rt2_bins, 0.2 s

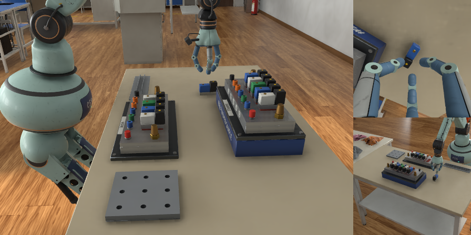R 523 -10 920, 0 -6 -100, -4 100 -6, 34, tips 0 -25 147, 22 13 147, -22 13 146. Base. Camera 376 -1178 1294, 2 90 -44, 100 -3 -2

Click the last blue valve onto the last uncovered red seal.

0 129 129 115 127 129 128 193 128 128 128 128 128 128 128 128 128 128 128 128
